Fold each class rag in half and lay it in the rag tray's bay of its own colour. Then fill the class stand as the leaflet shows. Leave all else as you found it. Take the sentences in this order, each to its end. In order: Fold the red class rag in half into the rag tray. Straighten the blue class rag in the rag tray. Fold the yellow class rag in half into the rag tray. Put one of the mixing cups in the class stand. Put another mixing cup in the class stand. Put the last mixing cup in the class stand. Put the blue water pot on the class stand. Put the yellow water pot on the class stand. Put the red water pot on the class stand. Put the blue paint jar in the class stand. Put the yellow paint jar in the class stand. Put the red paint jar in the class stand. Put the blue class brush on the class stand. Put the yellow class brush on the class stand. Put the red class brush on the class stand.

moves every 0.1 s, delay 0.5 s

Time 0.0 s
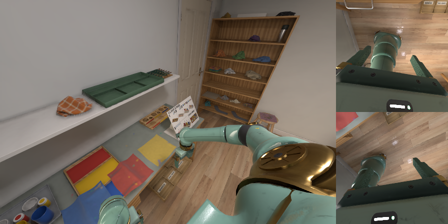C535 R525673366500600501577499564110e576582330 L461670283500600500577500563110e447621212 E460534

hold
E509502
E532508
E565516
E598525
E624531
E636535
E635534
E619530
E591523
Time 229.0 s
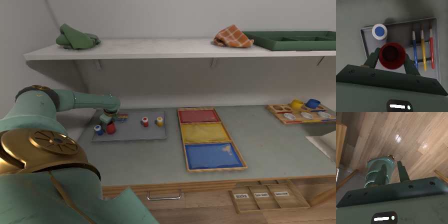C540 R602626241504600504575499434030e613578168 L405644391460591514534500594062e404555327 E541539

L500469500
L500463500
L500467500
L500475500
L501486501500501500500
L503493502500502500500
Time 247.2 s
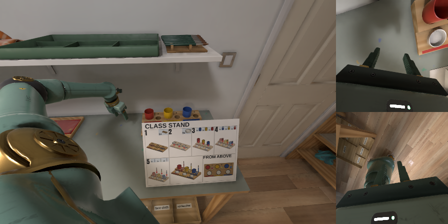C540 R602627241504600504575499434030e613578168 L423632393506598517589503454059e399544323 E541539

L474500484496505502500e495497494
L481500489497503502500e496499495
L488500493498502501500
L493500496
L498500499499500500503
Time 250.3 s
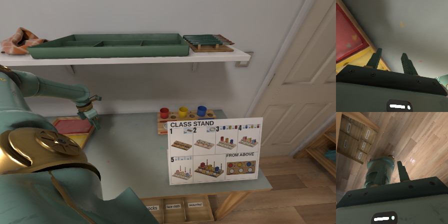C540 R602627241504600504575499434030e615578169 L395632377500600500580500440054e397535318 E541539

B471528501
B470529501
B469530500
B468530500
B467531500
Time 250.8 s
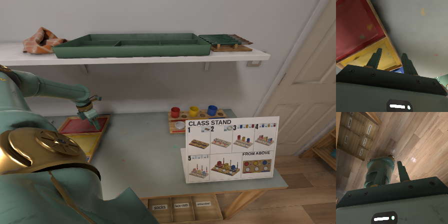C539 R602627241504600504575499434030e615578169 L395633377500600500580500440054e397535318 E541539

B466532500
B466532500
B466533500
B465534500
B464534500
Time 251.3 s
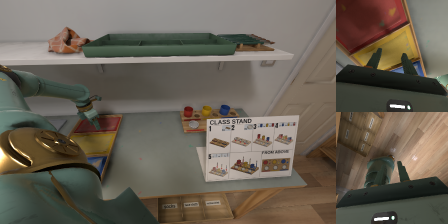C540 R602627241504600504575499434030e616578169 L395633377500600500580500440054e398535318 E541539

B464534500
B464534500
B464534500
B464535500
B464535500
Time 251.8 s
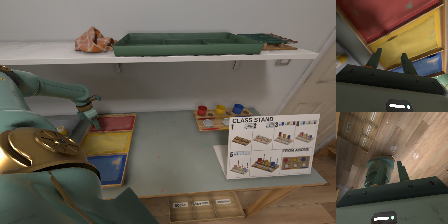C540 R602627241504600504575499434030e613578168 L395633376500600500580500440054e395535318 E541539

B463535500
B463535501
B464534500
B464534500
B464534500
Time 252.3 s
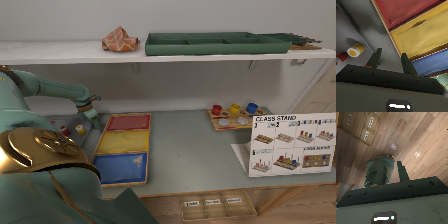C540 R602627241504600504575499434030e616578169 L395632377500600500580500440054e398535318 E541539

B465534500
B465533500
B466533500
B466533500
B466532500
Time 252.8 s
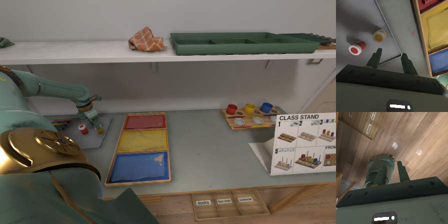C540 R602627241504600504575499434030e613578168 L395633377500600500580500440054e395535318 E541539

B467531500
B468530501
B469529501
B470529500
B471528500
